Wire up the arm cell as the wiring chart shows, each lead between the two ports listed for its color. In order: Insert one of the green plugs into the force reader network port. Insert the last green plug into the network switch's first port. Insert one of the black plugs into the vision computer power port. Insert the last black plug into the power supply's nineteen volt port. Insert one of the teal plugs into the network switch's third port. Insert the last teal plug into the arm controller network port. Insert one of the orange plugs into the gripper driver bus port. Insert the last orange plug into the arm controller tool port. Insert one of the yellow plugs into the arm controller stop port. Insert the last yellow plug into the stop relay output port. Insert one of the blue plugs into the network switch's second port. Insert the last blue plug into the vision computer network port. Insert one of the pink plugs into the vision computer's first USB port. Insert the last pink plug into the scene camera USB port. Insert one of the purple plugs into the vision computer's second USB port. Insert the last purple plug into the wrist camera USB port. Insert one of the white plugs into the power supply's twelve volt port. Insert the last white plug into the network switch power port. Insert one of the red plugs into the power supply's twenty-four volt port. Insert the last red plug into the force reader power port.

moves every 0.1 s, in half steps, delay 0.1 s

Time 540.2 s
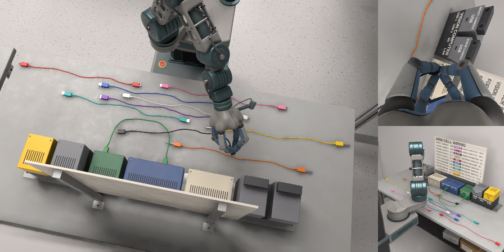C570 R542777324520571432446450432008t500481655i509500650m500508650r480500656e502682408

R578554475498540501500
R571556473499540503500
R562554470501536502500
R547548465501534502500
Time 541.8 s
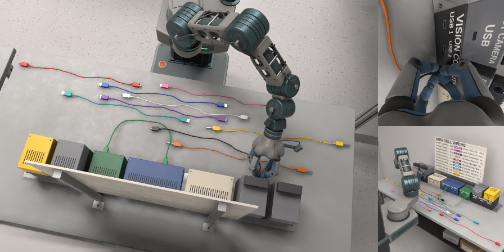C570 R563795306485571432421450466008t500481655i509500650m500508650r480500656e541704392

R499500491
R499500491
R499500491
hold
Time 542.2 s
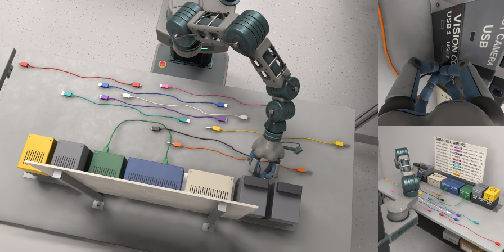C570 R563795305485571432420450466008t500481655i509500650m500508650r480500656e541704391

R498500494
hold
hold
R496502488
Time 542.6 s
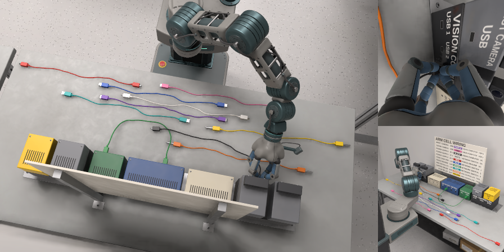C570 R563795305485571432421450466008t500481655i509500650m500508650r480500656e541704391

R496502481
R494502477
R493502476
R493502476
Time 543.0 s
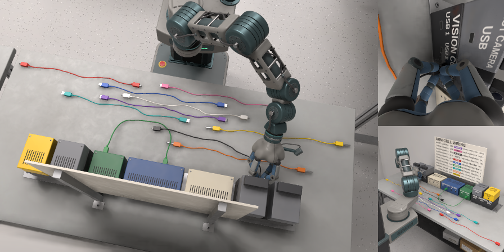C570 R563795303485572432421450465008t500481655i509500650m500508650r480500655e541705390

R496500483t500521488r534500477
R498500489
R498498494
R499498496
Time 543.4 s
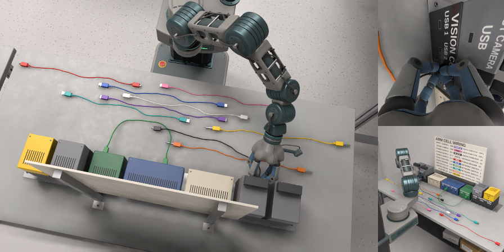C570 R563795303485572432421450465008t500481655i509500650m500508650r480500655e541705390

hold
hold
hold
R499500498
R499500503
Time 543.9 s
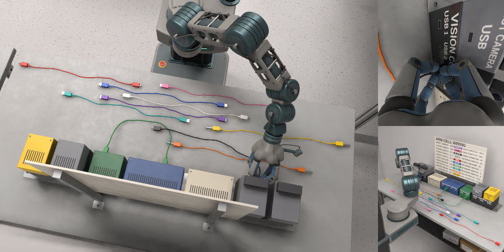C570 R563795303485571432421450465008t500481655i509500650m500508650r480500655e541705390

hold
R499500503
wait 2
Rt500511494i489500493m500489493r519500490
R500500500t500499500i499500500m500499500r501500500
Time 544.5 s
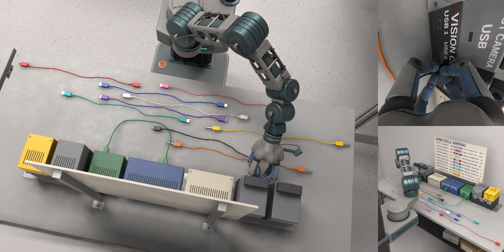C570 R563795303485571431420450466008t500481655i509500650m500508650r480500656e541705390

Rt500498500i502500500m500502500r498500500
Rt500497500i504500500m500504500r496500500
R501500502t500497500i504500500m500503499r497500499
R502500506r498500499
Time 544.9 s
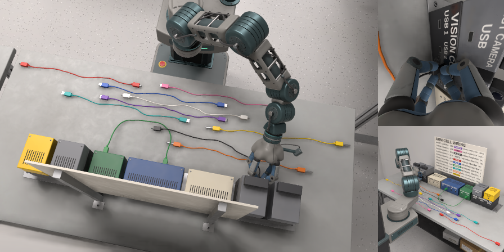C570 R563795303485571431420450466016t500477655i512500651m500512651r476500656e541705390

R502500510i503500500m500501500r499500499
R503496518500502500500t500501500i501500500
R503484529500510500500t500501500i502500501m500502501
R500474539500518500500t500498501i507500504m500509504r498500501
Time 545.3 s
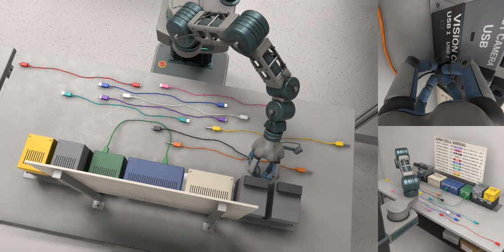C570 R563795306484571432420450467018t500476655i515500651m500513651r475500655e542703393

R491466547500526500500t500496502i510500505m500512505r497500502
R480468555501532502500t500495502i511500505m500512505r497500502
R468472559499534503500i508500503m500509503r497500501
R456478560498536501500i505500502
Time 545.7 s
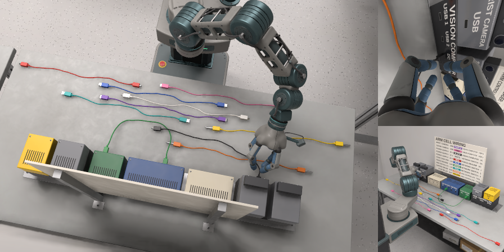C570 R560788317471571436415450483034t500472657i525500656m500525656r472500657e545699399

R442486557500538500500i503500501m500503501
R433492554501540502500m500502501
R425494550499540503500
R415496546499538503500i501500500
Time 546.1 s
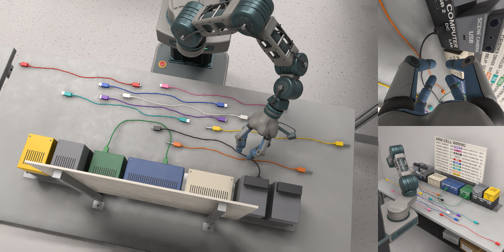C570 R547785330455571446414450507039t500471658i529500657m500529657r471500657e543696402

R405498542501538502500
R401498537501540502500
R401500532501540502500
R398500529500538500500
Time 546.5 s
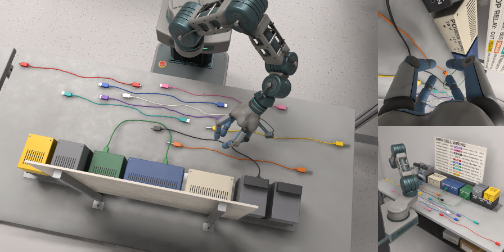C570 R527785339441570460419450531039t500471658i529500657m500529657r471500657e536693401

R401502525500538500500
R405504524501538502500
R414504523501538502500
R420506521501538502500e462506477
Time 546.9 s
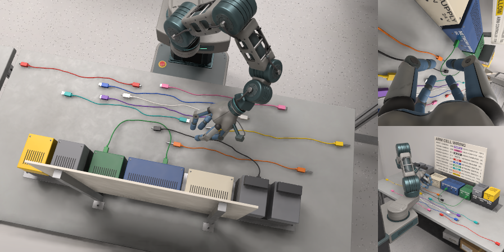C570 R506785345432570478431449552039t500471658i529500657m500529657r471500657e527691397

R423512522501538502500
R427518521500536500500
R435524518498534501500
R441530517500530500500
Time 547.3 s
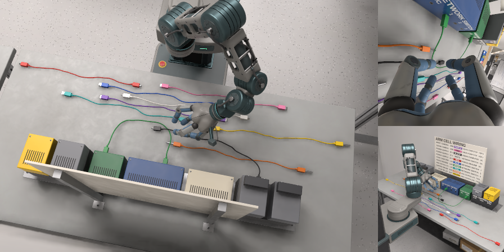C570 R489788350428570498449449569039t500471658i529500657m500529657r471500657e520694391

R452534511500522500500
R464532508500516500500
R481520504500508500500
hold
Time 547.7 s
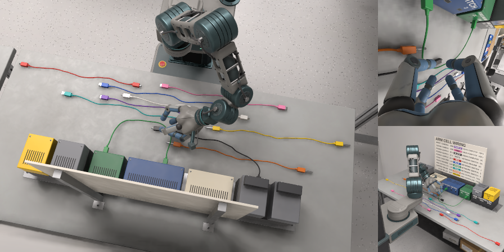C570 R480795353429569509460449576039t500471658i529500657m500529657r471500657e517697386

R500500500500500500500
hold
R500500500
R490504502500498500500
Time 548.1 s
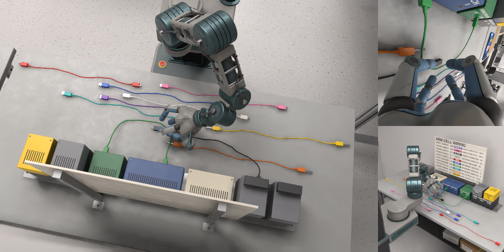C570 R480795353428569509461449576039t500471658i529500657m500529657r471500657e517697386

R479510505500496500500
R470516506500496500500
R467520506500496500500
R472522505500496500500
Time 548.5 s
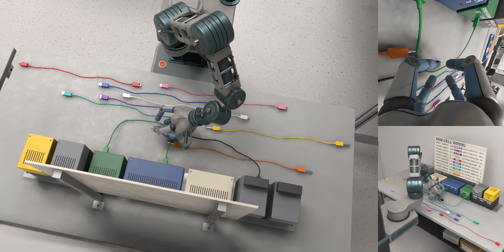C570 R474799354428569508459449575039t500471658i529500657m500529657r471500657e514698385

R478522503
R487518502
R491514501
R497508502
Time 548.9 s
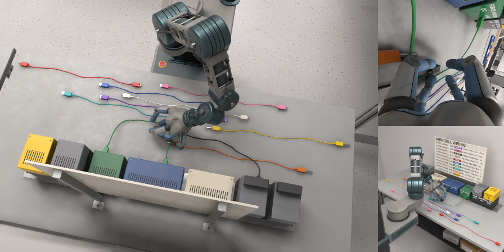C570 R471802354428569507458449575039t500471658i529500657m500529657r472500656e513699384

hold
Rt500499500r497500502
Rt500504500i495500500m500495500r501500502
hold
Rt500504500m500495500r502500501
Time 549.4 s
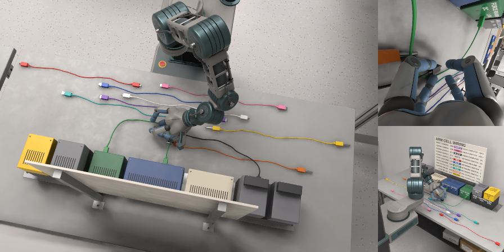C570 R471803354428569507458449575033t500474657i526500657m500526657r476500656e513699384

Rt500505500i495500500m500495500r503500501
Rt500502500i498500500m500498500r500500501
Rt500510495i485500493m500485493r514500494
Rt500520489i471500483m500471483r528500484
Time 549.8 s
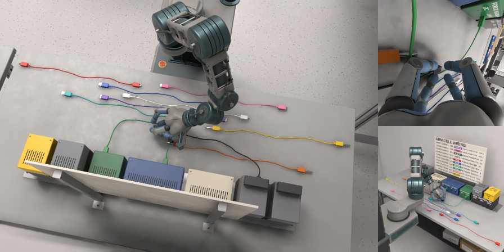C570 R471803354428569507458449575023t500478657i520500656m500520656r478500657e513699383

Rt500525486i466500478m500466478r535500477
Rt500523487i477500484m500477484
Rt500522488i480500486m500480486r532500479
Rt500521488i481500487m500481487
Rt500520489i482500488m500482488r530500481
Rm500483488
R500498500500498500500t500522488i480500486m500480486r532500479
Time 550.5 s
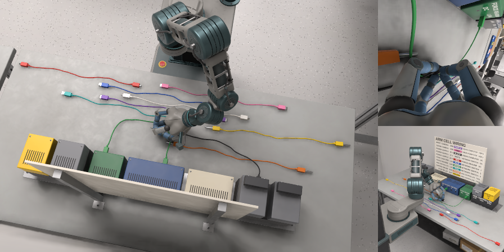C570 R470803354428569507458449575010t500480656i509500651m500509651r480500656e513700383

R502484499500494500500t500523487i478500484m500478484r535500476
R503468498500488500500t500524486i477500483m500477483r535500475
R509450496500480500500
R517438493502472499500
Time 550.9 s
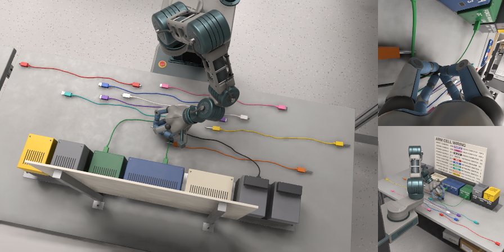C570 R471797354428569500451449571009t500480656i509500651m500508651r481500656e512694388

R531430488502468499500
R539430483500466500500
R548432479500464500500
R556438476500464500500
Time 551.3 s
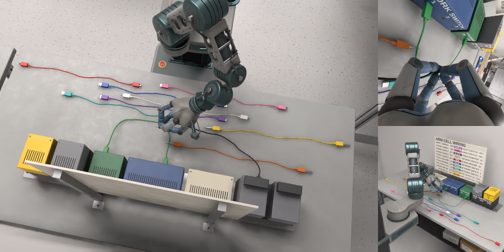C570 R480781350431570482434449555009t500480656i509500651m500508651r481500656e510685401

R564446473500464500500
R569456469500462500500
R574466466500462500500
R577476464500464500500
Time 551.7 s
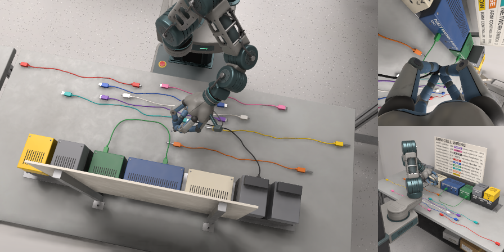C570 R495771343439571463421450534009t500480656i509500651m500508651r481500656e510681408

R580492464500464500500
R583506465500462500500
R580520464500462500500
R577532466499462498500
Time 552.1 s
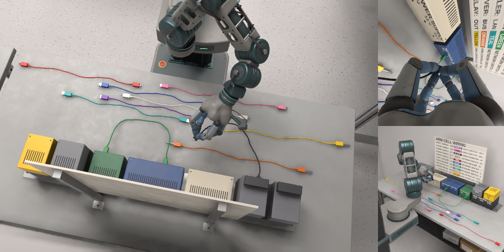C570 R513772334451571448415449511009t500480656i509500651m500508651r481500656e516682408

R570544468499462498500
R564554470500462500500
R559560469500462500500
R552562466501464497500
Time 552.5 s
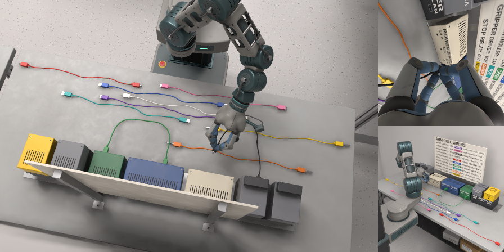C570 R528783327467570437415449487009t500480656i509500651m500508651r481500656e522687404

R540558463501466497500e502530472
R526550460501468497500e496528469
R510538459501474497500e488524469
R504524461499480498500
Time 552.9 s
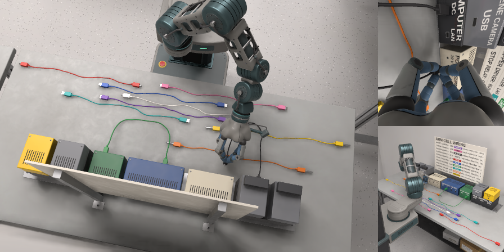C570 R535794318483571432420450468009t500480656i509500651m500508651r481500656e523693398

R498512477
R497504492
hold
hold
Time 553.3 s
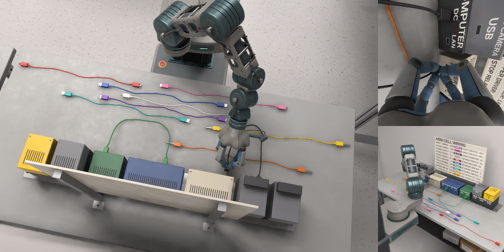C570 R535795315486571430421450465009t500480656i509500651m500508651r481500656e522694396

hold
hold
R498498494497498499500
R499498488496498501500
R498498487
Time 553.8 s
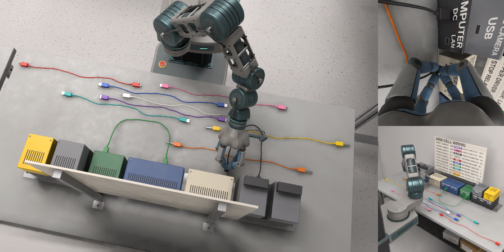C570 R535795314487570430421449465009t500480656i509500651m500508651r481500656e522694395

R498500490
R496500491
R497500492
R499500491
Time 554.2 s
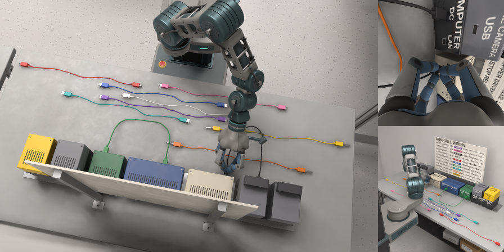C570 R534795312486569429421449465009t500480656i509500651m500508651r481500656e521695394

R499500491
hold
hold
R498500490497500499500
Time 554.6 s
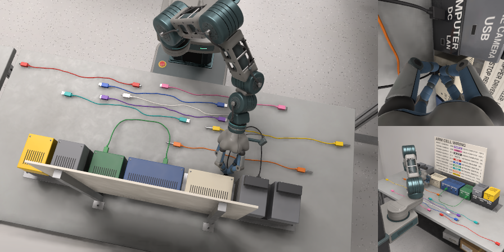C570 R534795311486569429422449465009t500480656i509500651m500508651r481500656e521695394

R496502483
R494502477
R495500475
R494500477
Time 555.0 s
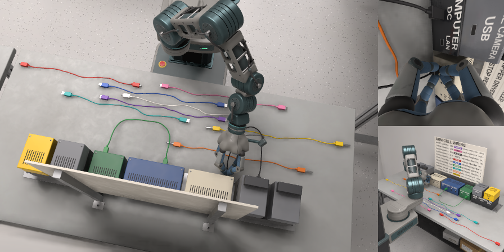C570 R534795309487569429422449465009t500480656i509500651m500508651r481500656e521696392

R497500485
R499498491
R501498497
R501498502
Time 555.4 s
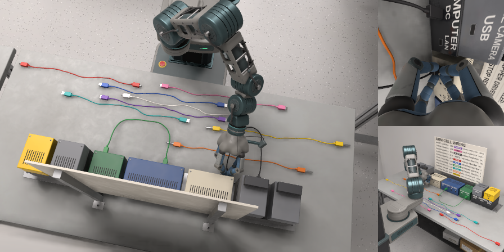C570 R534795309487569429422449465009t500480656i509500651m500508651r481500656e521696393

R501498504
R501498504
hold
hold
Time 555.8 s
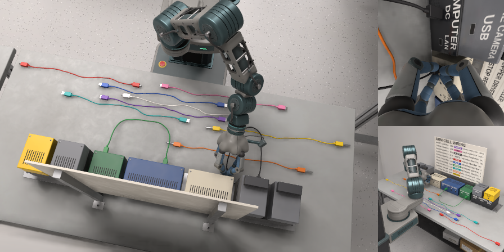C570 R534795309487568428421449466009t500480656i509500651m500508651r481500656e521696393

R498500501t500513494i488500492m500488492r519500490
R499500498t500499500i499500500m500501500r501500500
Rt500498500i502500500m500502500r498500500
R500500500t500496500i504500500m500503500r496500500
R501500504t500495500i509500502m500509502r494500500
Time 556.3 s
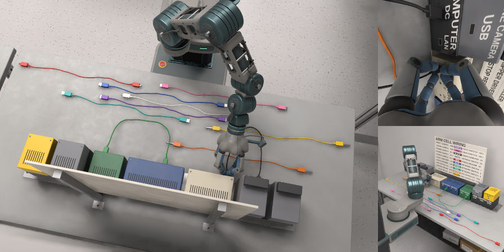C570 R534795309487568428421449466015t500477656i512500652m500511652r478500656e521696393

R503500508t500493501i512500504m500513504r493500501
R504500512t500493501i512500504m500513504r494500501
R503498518t500498501i510500504m500510504r497500501
R502486528500492500500i507500502m500507502
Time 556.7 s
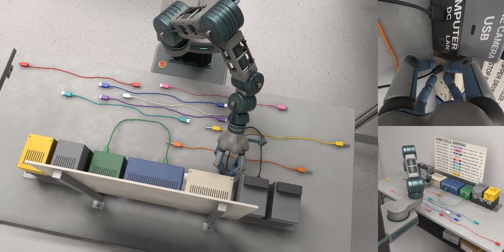C570 R534795311487569428421449466035t500470657i523500655m500524655r471500657e522695394

R501472536500482500500
R491466547500474500500
R484468555502468499500i501500501m500501501
R474474557503464501500
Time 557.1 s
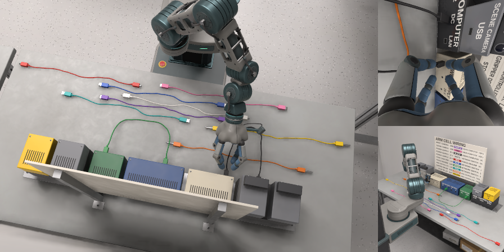C570 R534789320498568427427449454039t500471657i528500657m500529657r471500658e511687403

R464482557501462502500
R455488555500462500500
R450492554502462499500e394484547
R443496554502462499500e388492549
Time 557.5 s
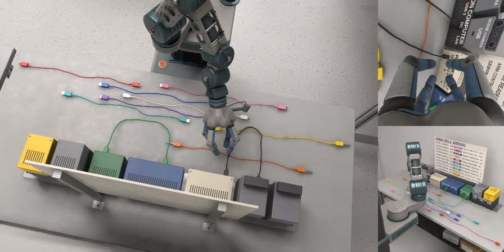C570 R527786332517569429443448436039t500471657i529500658m500529658r471500658e491681413

R435498554502460499500e391498546
R432498549502460499500e394502547
R430498546502460499500e400508545
R425498547502460499500e410510535
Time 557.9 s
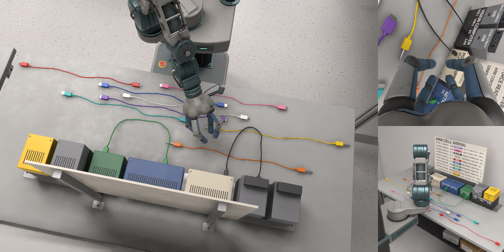C570 R513785344536569437463449422039t500471657i529500658m500529658r471500658e469681423

R424500545502460499500
R425500540502460499500
R430502539502460499500
R434504538501460497500
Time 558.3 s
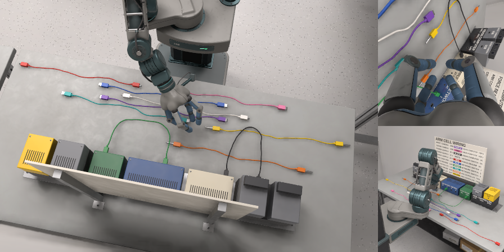C570 R498785354552570450487449415039t500471657i529500658m500529658r471500658e454684427

R440506537501460497500
R447510532500460500500
R457516530500460500500
R473526524502464499500
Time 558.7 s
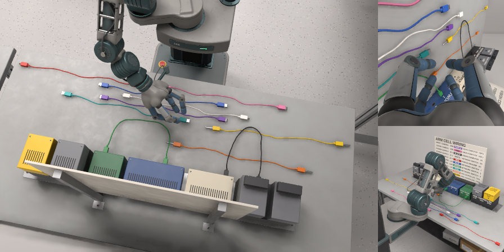C570 R486787362564570467512449415039t500471657i529500658m500529658r471500658e443689424

R487532516502468499500
R503536508500474500500
R513536501500480500500
R512522499
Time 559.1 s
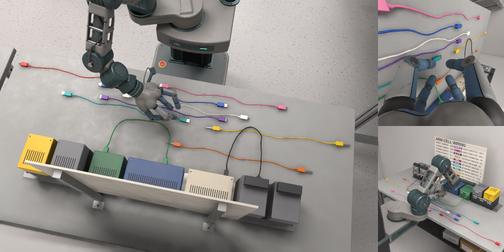C570 R485794366570569482530449419039t500471657i529500658m500529658r471500658e439696416

hold
R499500503
hold
R502502499
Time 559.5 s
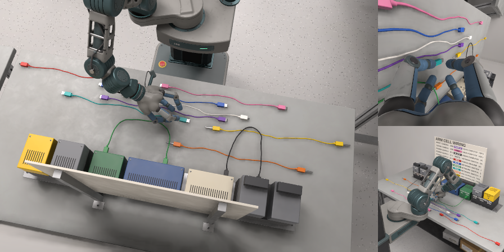C570 R486796366570569484532449420039t500471657i529500658m500529658r471500658e439696415

R510504498
R519510496
R528516495
R531520493
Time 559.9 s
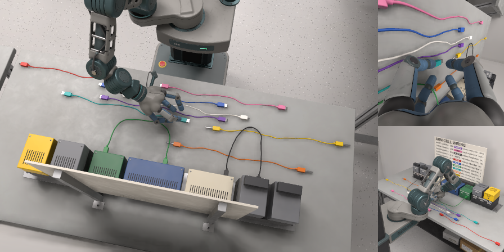C570 R489797365570569484532449420039t500471657i529500658m500529658r471500658e441697413

R529522492499500503500
R521522495
R513518498
R506514498
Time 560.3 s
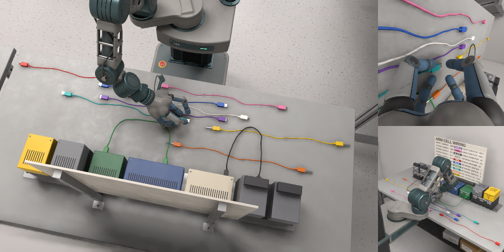C570 R494802364570570484533450420039t500471657i529500658m500529658r471500658e444699409

hold
hold
Rt500504501i494500500m500494500r504500501
hold
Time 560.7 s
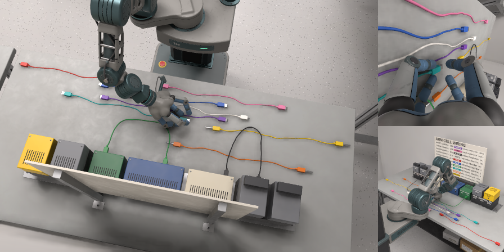C570 R494803364570570484533450420036t500473657i528500658m500528658r473500657e444699408

Rt500504500r504500500
Rt500501499i498500499m500498499
Rt500511495i484500492m500484492r516500492
Rt500519490i471500483m500471483r529500483
